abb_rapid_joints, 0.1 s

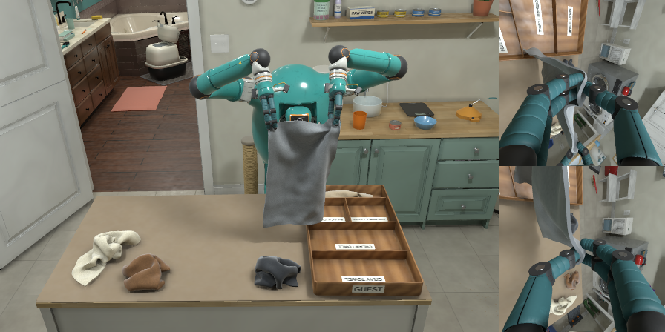R joints 106 58 -54 90 79 -90 54, 581 -149 1259, 61 11 -78, 79 -2 61, 0, tips 0 -7 146, 12 6 147, -12 3 146. L joints 119 51 -71 86 -95 82 61, 582 66 1260, 61 -12 -78, 79 1 62, 0, tips 0 6 143, 12 -6 145, -12 -6 145. Torso joints 481. Base. Camera 1969 -243 1878, -87 1 -48, 3 100 -3
T_ROB_R: MoveAbsJ [106.4,58.4,-54.0,90.3,79.4,-90.4,54.3], vmax, fine, tool0;
T_ROB_R: g_MoveTo 0.0;
T_ROB_R: Set_thumb [0.0,-7.0,146.2];
T_ROB_R: Set_index [11.5,5.8,147.2];
T_ROB_R: Set_middle [-11.5,2.9,146.4];
T_ROB_L: MoveAbsJ [119.1,51.3,-70.6,85.9,-95.2,82.1,61.2], vmax, fine, tool0;
T_ROB_L: g_MoveTo 0.0;
T_ROB_L: Set_thumb [0.0,6.0,142.9];
T_ROB_L: Set_index [11.5,-6.0,145.1];
T_ROB_L: Set_middle [-11.5,-6.4,144.7];
Set_torso [480.6];
Set_base [0.0,0.0,0.0];

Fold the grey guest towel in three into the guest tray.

T_ROB_R: MoveAbsJ [106.4,58.5,-54.0,90.4,79.4,-90.4,54.3], vmax, fine, tool0;
T_ROB_R: Set_thumb [0.0,19.3,129.9];
T_ROB_R: Set_index [11.5,-14.7,136.1];
T_ROB_R: Set_middle [-11.5,-14.8,136.9];
T_ROB_L: MoveAbsJ [119.1,51.3,-70.6,85.9,-95.2,82.2,61.2], vmax, fine, tool0;
T_ROB_L: Set_thumb [0.0,-11.8,132.8];
T_ROB_L: Set_index [11.5,7.7,137.7];
T_ROB_L: Set_middle [-11.5,7.4,138.0];
Set_base [0.0,0.0,3.4];
